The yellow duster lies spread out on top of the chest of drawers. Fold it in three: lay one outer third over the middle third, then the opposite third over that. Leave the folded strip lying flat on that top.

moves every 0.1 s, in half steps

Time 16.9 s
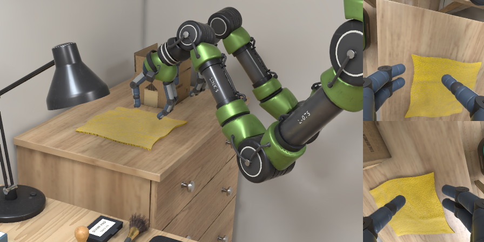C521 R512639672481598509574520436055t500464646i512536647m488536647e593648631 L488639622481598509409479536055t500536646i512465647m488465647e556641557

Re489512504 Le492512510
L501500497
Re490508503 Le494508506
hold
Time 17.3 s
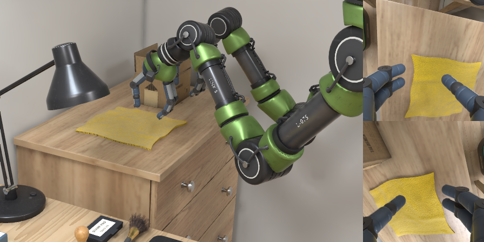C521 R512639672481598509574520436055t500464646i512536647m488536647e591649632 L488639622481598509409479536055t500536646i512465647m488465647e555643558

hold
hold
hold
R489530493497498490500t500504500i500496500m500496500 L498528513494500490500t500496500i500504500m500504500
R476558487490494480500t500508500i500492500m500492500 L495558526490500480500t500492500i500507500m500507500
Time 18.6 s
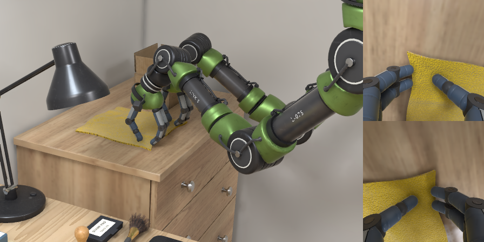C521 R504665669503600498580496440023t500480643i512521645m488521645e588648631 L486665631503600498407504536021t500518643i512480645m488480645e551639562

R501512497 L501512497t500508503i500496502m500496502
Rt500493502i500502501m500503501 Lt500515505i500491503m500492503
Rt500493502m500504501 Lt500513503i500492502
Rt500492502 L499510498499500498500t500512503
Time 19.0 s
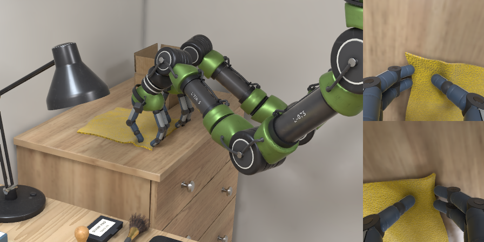C521 R504665669502600498580497440027t500479644i512524647m488522646e588648631 L487665631503600499407503536026t500520644i512478646m488477647e552639562

Rt500491503m500505502 Lt500512503i500494502
R500510500t500490503m500505502 Lt500512503i500494502
Rt500495503i500497500m500501502 Lt500506502i500499501m500503500
R497510502t500504499i500494498m500496499 L496510500t500496499i500505498m500506498
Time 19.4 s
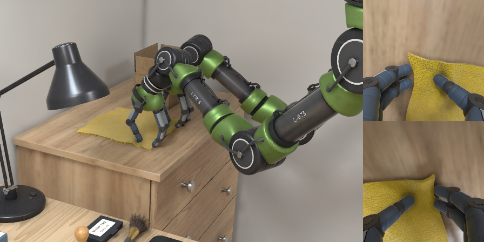C521 R504665669502600498580497440028t500478645i512524647m488522646e588648631 L487665631503600499407503536032t500524645i512474647m488476647e551639562

R493510504498500497500t500513496i500487496m500489497 L489508502498500497500t500485495i500515495m500513496
R491510505t500523490i500480493m500480493 L489508502t500475489i500522492m500520492
R494506506t500526486i500478491m500478491 L492506502t500473486i500523491m500522491
R498502504t500521489i500482493m500482493 L496502500t500480490i500518493m500517493
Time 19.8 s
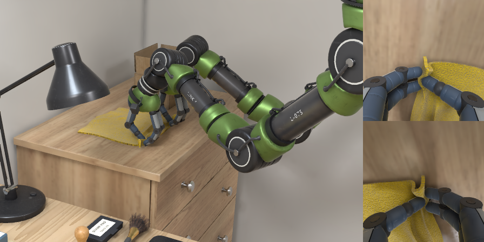C521 R502666670504600497580495440000t500494638i512509642m488509642e587648632 L485666632504600498407505536000t500506638i512490642m488491642e550638563

R498500504t500516492i500485494m500485495 L496498500i500515495m500515495
R496500505t500516492i500485494 L494498501
R494500506t500517491i500484493m500484494 L494500501t500483492i500516494m500515494
R496502505t500518490i500483493m500483493 L494500501t500482491i500517493m500516493
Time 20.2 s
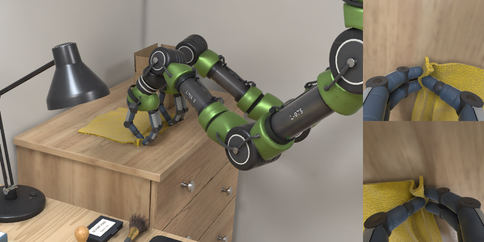C521 R502666670504600497580495440000t500494640i512508643m488508643e586647632 L484666632504600498407505536000t500506640i512491643m488491643e550637563

R498502504t500519490 L496502500t500481490
Rt500519489i500483492 L497502499i500518492m500517492
Lt500481489m500518492
Rt500520488i500482491m500482492 L499502498
Li500519491
Lt500480488m500518491
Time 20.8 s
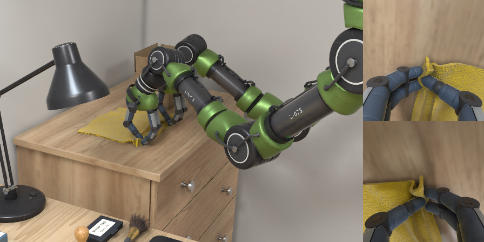C521 R501666671504600497580495440000t500494640i512508644m488508643e586647632 L483666632504600498407505536000t500506640i512491644m488492644e549637564

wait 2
R507500496501500502500 L505498492501500502500
R519492489504500507500 L519492484504500507500
R533488478507500508500 L534488475503500510500
R549488466 L550488463
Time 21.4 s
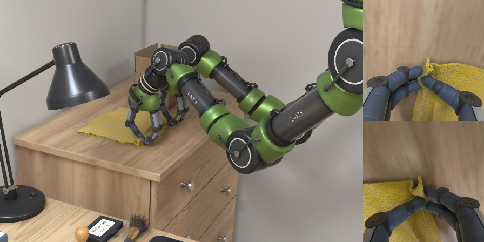C521 R503665669501600499580498440000t500494640i512508644m488508643e589649631 L485665631502600499407502536000t500506640i512491644m488492644e552640561

R559492458 L559492458m500518491
R562496456i500482491 L561496454
R560498460 L559500458
R551500465 L550500463
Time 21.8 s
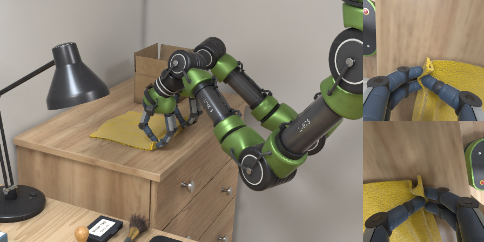C521 R513664662500600500580500440000t500494640i512508644m488508643e596654627 L495664624500600500407500536000t500506640i512491644m488492644e558647556

R537498473499500498500 L537498473499500498500
R517494485497500495500 L517494485497500495500
R499486498494500490500 L498486497495500487500
R480474510490500480500 L479474508490500480500
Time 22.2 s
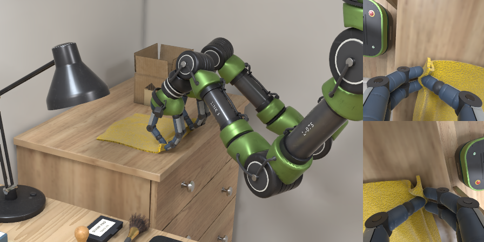C521 R517664659502600499580498440000t500494640i512508644m488508643e598655625 L499664621502600499407502536000t500506640i512491644m488492644e560648554

R467466515488500472500 L466466513488500472500
R459466520486500469500 L457468519486500469500
R452476522485500467500 L451476520485500467500
R451490523483500468500 L451490523486500469500
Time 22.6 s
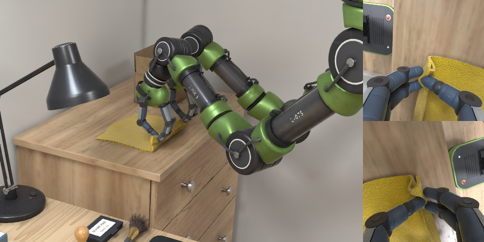C521 R511659662519598491578479441000t500494640i512508644m488508643e584646631 L493659624519598491409521535000t500506640i512491644m488492644e549637563

R452502522484500470500m500482491 L452502522486500469500
R460514519485500472500 L457516519487500471500
R472516515489500478500 L468518512488500477500
R484512508495500487500 Lm500519491
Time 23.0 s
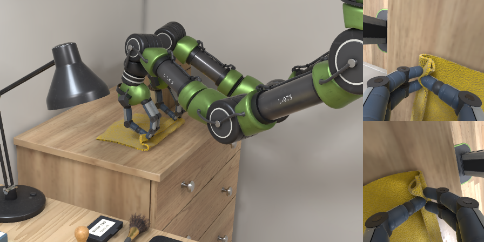C521 R504661666536592482573461444000t500495640i512508644m488508643e572634637 L486660627536591482415540533000t500505640i512491644m488492644e538622569

hold
Li500519490
Rt500520488
hold
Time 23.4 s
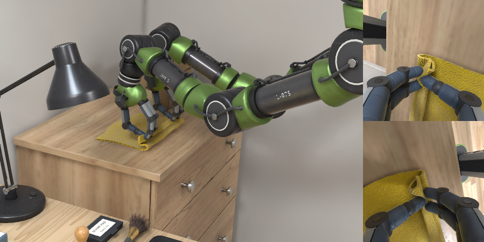C521 R503661666538591482572459444000t500495640i512508644m488508644e571632637 L485661628538591481415542532000t500505640i512491644m488492644e537620570

L499500498
R497498502 L494500501
R493498504 L488498503
R487498505 L484498505
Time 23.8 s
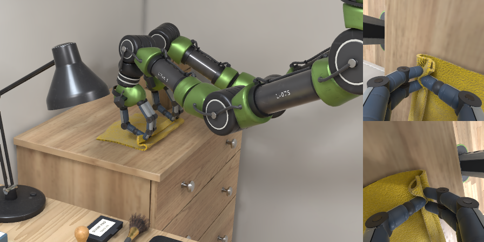C521 R502661666538591482572459444000t500495640i512508644m488508644e571632637 L484661628538591481415542532000t500505640i512491644m488492644e536619570

R487498505 L483498506
R489496504t500514493i500487494m500487495 L486498504t500486493i500514494m500514494
Rt500500501i500499500m500499500 Lt500500501i500502499m500502499
R498496501501500502500t500487504i500510502m500509502 L497496499501500502500t500513505i500492502m500491502
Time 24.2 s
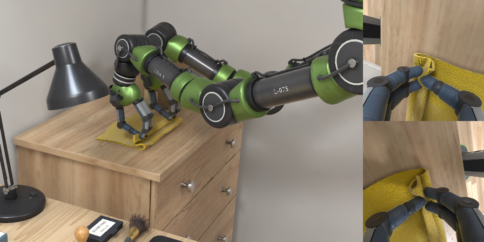C521 R500661667538591482572459444000t500494641i512508645m488509644e569630638 L481661629538591481415542532000t500506641i512491645m488491645e534615572

R500496500502500503500t500487505i500509502m500509503 L499494498503500505500t500513505i500492502m500491502
R497494499504500507500t500481504i500515501m500514502 L499494498504500507500t500519504i500486502m500485502
R497494499505500509500t500493502i500506501m500506501 L500494500505500509500t500507502i500494501m500494501
R496494500506500510500t500492500i500508500m500508500 L497492502506500510500t500508500i500492500m500492500
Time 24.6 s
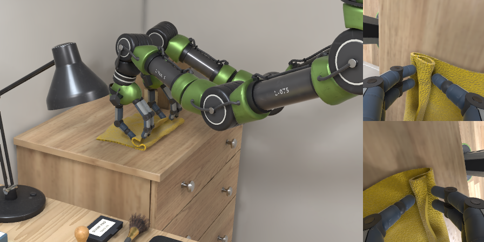C521 R500661668535592483573462443026t500477646i512521646m488521647e570631638 L481661629535592483414539533027t500523646i512479647m488479647e535617571

R494492501505500513500t500498500i500503500m500503500 L494492501505500513500t500502500i500497500m500497500
R490490503507500515500t500494500i500506500m500507500 L490492503507500515500t500506500i500493500m500493500
R489488504508500516500t500497500i500503500m500503500 L489490504508500516500t500503500i500497500m500497500
R485488507509500518500t500493500i500507500m500507500 L485488507509500518500t500507500i500493500m500493500
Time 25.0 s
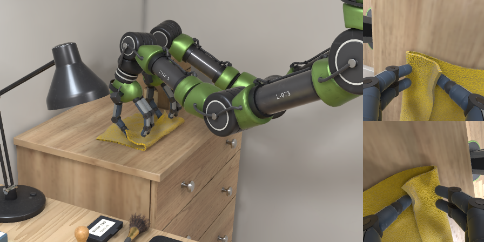C521 R498660669528595487576470442036t500473646i512526646m488526647e571633637 L479659630528595487411531534036t500527646i512474647m488474647e537620570

R479486508510500520500t500497500i500503500m500503500 L481486507510500520500t500503500i500498500m500498500
R476478510511500522500t500493500i500507500m500507500 L476478510511500522500t500507500i500493500m500493500
R472472512512500523500 L472472512512500523500
R467464515510500520500t500496500 L468464512510500520500
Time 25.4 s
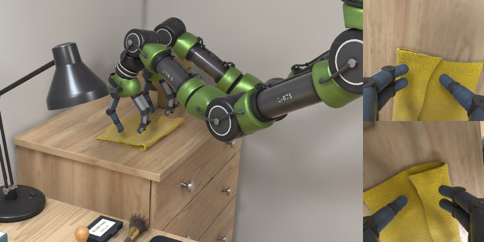C521 R494657670517598491578481441046t500467646i512531647m488531647e572634636 L475657632518598491409520535046t500532646i512469647m488469647e538623569

R463460520508500516500 L462460514507500515500
R461456524506500510500 L457456514504500511500
R461456524505500509500 L457458514503500510500
R464460522505500509500 L462460511505500509500
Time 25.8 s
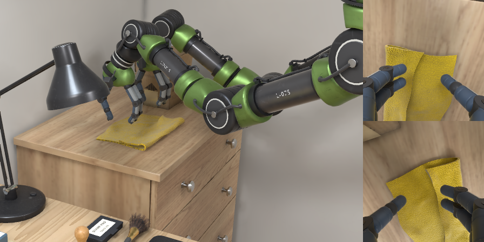C521 R487650675508600496580491440052t500465646i512534646m488534647e569630638 L467650635508600495407509536052t500535646i512466647m488466647e536618571

R471464518 L467464508505500509500
R481476511503500505500 L479476503
hold
hold
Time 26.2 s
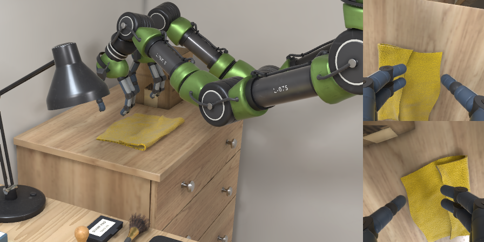C521 R482646677505600498580494440052t500465646i512534646m488534647e567626639 L463646637505600498407505536052t500535646i512466647m488466647e534615572

hold
hold
R492518498499496503500t500505500i500495500m500495500 L498520504t500495500i500505500m500505500
R481540500499494503500 L491540508
R475558501499494503500t500505500i500495500m500495500 L485558514501498502500t500495500i500505500m500505500
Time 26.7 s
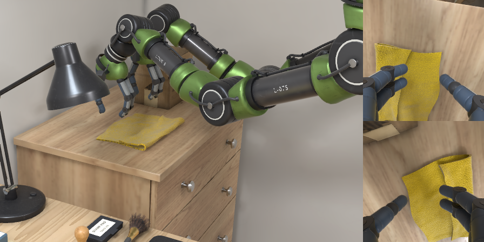C521 R481647678504600498581495441048t500467646i512532647m488532647e567627639 L462647637505600498407505536048t500533646i512468647m488468647e534614572

R474562499501494502500t500505500i500495500m500495500 L485562514t500494500i500505500m500505500
R477562500501494502500t500505500i500495500m500495500 L487562513t500499500i500501500m500501500
R482560497t500508498i500494499m500494499 L492558510501498502500t500490497i500507498m500507498
R490552499t500502500i500498500m500498500 L496550505t500498500i500503500m500503500
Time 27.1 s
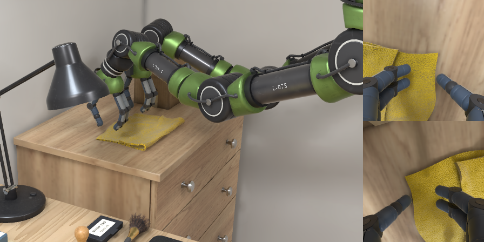C521 R476659678504600498583496444034t500474645i512525646m488525647e567627639 L459659640504600498407505535037t500527645i512473646m488473646e533612573

R496542498 L498542501t500491498i500507499m500507499
R499532498 L501532497t500502501i500500501m500500501
R502522499 L501522497
R503512498 L502512496
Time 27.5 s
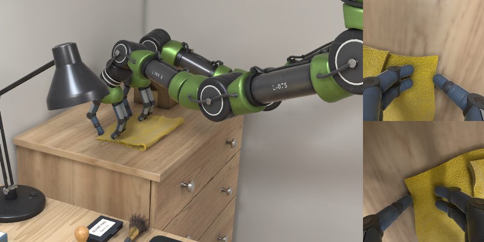C521 R476665678503600498583496444033t500475645i512525646m488525647e567628639 L459665641504600498406504535029t500524645i512477646m488477646e533612573

hold
Li500498501m500498501
Lt500502501i500497501m500497501
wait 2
R504508495499498498500t500505499i500497500m500497500 L507508496t500497499i500502500m500502500
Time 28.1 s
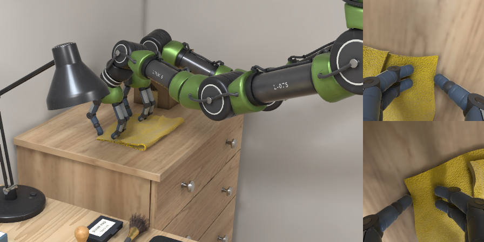C521 R476665678503600498583497444033t500474645i512524646m488524646e567628639 L459665641503600498406504535030t500524645i512477646m488477646e533612573

R509508492t500517495i500488497m500488497 L510508494t500488496i500509498m500509498
R511506491t500528488i500479493m500479493 L514508492499500498500t500476490i500518494m500518494
R511506491t500530484i500475490m500475490 L512508493t500470485i500524491m500524491
R508502493t500521488i500480492m500480492 L510506494t500477488i500521492m500521492
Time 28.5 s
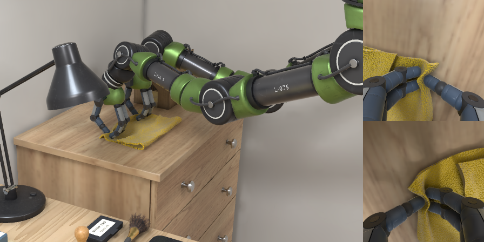C521 R477666677504600498584496445000t500494638i512510642m488511642e568629638 L460666640504600498406505535000t500507639i512490642m488490642e534614572

R508500493t500516492i500484494m500484494 L509502495i500516494m500516494
R510500494 L510502494t500483491i500516494m500516494
R510500494t500517491m500484494 L510502494t500482491
R509502495t500518490i500484493m500483493 L510502494i500516493m500516493
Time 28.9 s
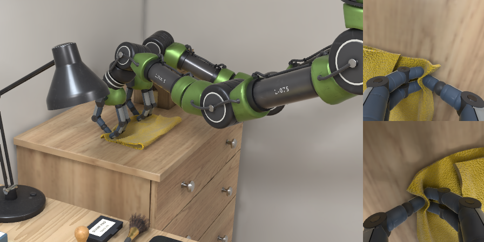C521 R478666676503600498583496445000t500494639i512509643m488509643e569630638 L461666640504600498406504535000t500507639i512492643m488492643e535616572

R507502496 L509504495t500481490
Rt500519490i500484493 L507504496
Lt500480489i500517492m500517492
Rm500483492
Rt500520489i500483492m500482492
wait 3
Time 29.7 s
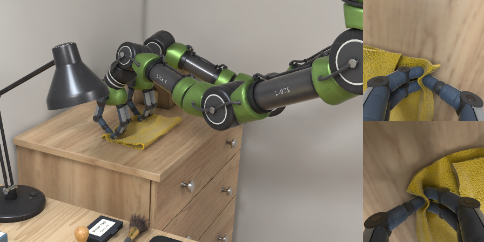C521 R478666676503600498583496445000t500494640i512508643m488509644e570631637 L462666639504600498406504535000t500507640i512492643m488492643e535617571

R505496497502500503500 L507498496502500503500
R509484495506500510500 L509486495504500511500
R515470491510500520500 L516472492510500520500
R525456487514500527500i500482491m500481491 L525456487512500528500m500518492
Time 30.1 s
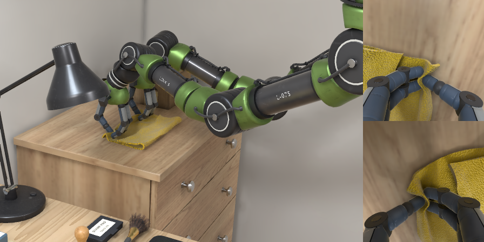C521 R479664675499600500584501445000t500494641i512509644m488509644e572634636 L462664639499600500406499535000t500507640i512492643m488491643e538622570

R536452483515502533500t500521488 L538452482515500533500
R546458479516500535500 L547458477516500535500
R551474476517500536500 L552472474517500536500t500479488i500518491
R553490475517500536500 L555490474515500537500
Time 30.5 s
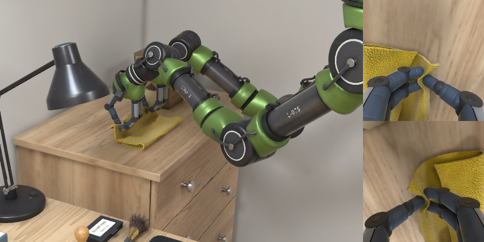C521 R485657673479597510581523446000t500494641i512508644m488509644e584646631 L469657636479597510409477534000t500507641i512492643m488492644e549637563

R553506475516500535500 L553506475514500536500
R547518477515500533500 L549518477513500534500m500518491
R535520481511500526500i500482491 L536518483511500526500
R522514489m500481491 L522514489
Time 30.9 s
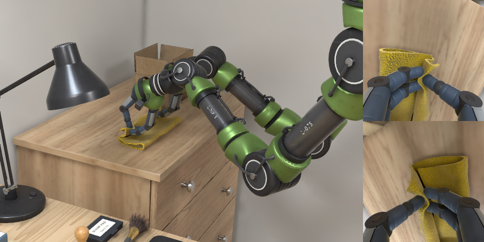C521 R493659669461590518575543449000t500493641i512508643m488509644e600656625 L477659633461590517415457531000t500507641i512492643m488492644e561649553

Rt500522487
hold
L501500497
hold
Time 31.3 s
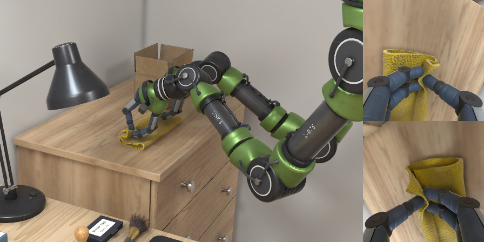C521 R494660669459589519573545449000t500493641i512508643m488509644e603657624 L477660633459589518416455531000t500507641i512492643m488492644e562650552

hold
hold
R509500495 L509500495
R514502492 L515502493
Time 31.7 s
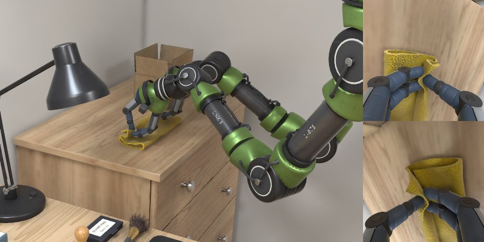C521 R494660669458589519573545449000t500493641i512508644m488509644e603657624 L477660632459589518416455531000t500507641i512492643m488492644e562651552

R521502488 L522502489
R522502489 L522502489
R518500491t500515492i500488495m500487494 L518500491t500485493i500512495m500512495
Rt500499500i500500501m500499500 Lt500501500i500499500m500499500
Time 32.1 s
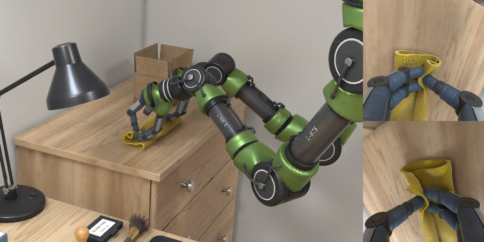C521 R497660667458589519573545449000t500493641i512508644m488509644e606658623 L481660631459589518416455531000t500507641i512492644m488492644e564652550

R505498497501500497500t500488504i500510503m500509503 L505498497501500497500t500512504i500490503m500490503
R502498496499500494500t500487504i500510503m500510503 L502496496500500496500t500513504i500489503m500490503
R504494495498500492500t500483504i500515502m500514502 L502494496498500492500t500517504i500485502m500486502
R505494497495500491500t500493502i500506501m500506501 L505494497495500491500t500507502i500493501m500494501
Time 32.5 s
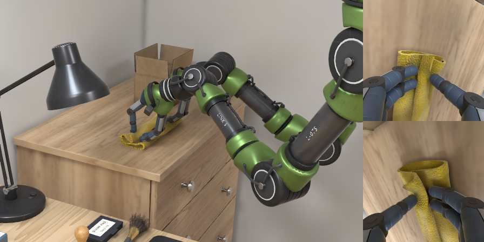C521 R498660667461590518575543449021t500480645i512518647m488518647e605658623 L481660631461590518415457531021t500520645i512481646m488482647e564652550

R507492496494500490500t500493500i500507500m500507500 L507492496496500489500t500507500i500493500m500493500
R510492497495500487500t500498500i500503500m500503500 L511492496495500487500t500503500i500497500
R512490493492500484500t500494500i500506500m500506500 L512492493492500484500t500505500i500494500m500494500
R515490491493500481500t500497500i500503500m500503500 L516490492491500482500t500503500i500497500m500496500
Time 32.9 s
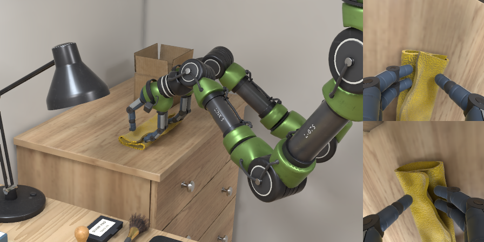C521 R499659666467593515577536448033t500474646i512525647m488525647e602657624 L483659630467593515412464532034t500526646i512475647m488475647e562650552

R520486490490500480500t500494500i500506500m500506500 L519486489490500480500t500506500i500494500m500494500
R523484488491500477500t500498500i500503500m500503500 L523484488489500478500t500503500i500497500m500497500
R527476486490500476500t500493500i500507500m500507500 L527478486490500476500t500506500i500494500m500494500
R531470486490500476500t500497500i500503500m500503500 L528470485490500476500t500503500i500497500m500497500
